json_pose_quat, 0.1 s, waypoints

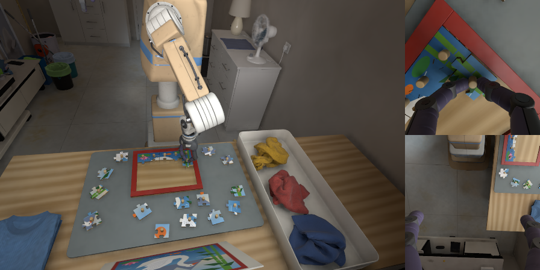R 279 54 616, 0 0 -100, 0 100 0, 126, tips 0 -74 146, 0 74 147. L -65 338 48, 0 0 -100, -72 69 0, 8, tips 0 13 146, 0 -11 147. Base. Camera 59 970 805, -21 -71 -68, -98 19 10
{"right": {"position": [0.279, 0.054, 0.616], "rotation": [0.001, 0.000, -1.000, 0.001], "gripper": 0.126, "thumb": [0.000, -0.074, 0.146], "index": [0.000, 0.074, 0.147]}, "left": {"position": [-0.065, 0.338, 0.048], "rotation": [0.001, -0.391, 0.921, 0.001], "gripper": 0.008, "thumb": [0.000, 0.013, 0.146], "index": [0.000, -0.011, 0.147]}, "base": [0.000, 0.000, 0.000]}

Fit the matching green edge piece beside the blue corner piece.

{"right": {"position": [0.278, 0.054, 0.616], "rotation": [0.000, 0.000, -1.000, 0.001]}, "left": {"position": [-0.066, 0.338, 0.048], "gripper": 0.000, "thumb": [0.000, 0.008, 0.144], "index": [0.000, -0.005, 0.144]}, "base": [0.000, 0.000, -0.001]}
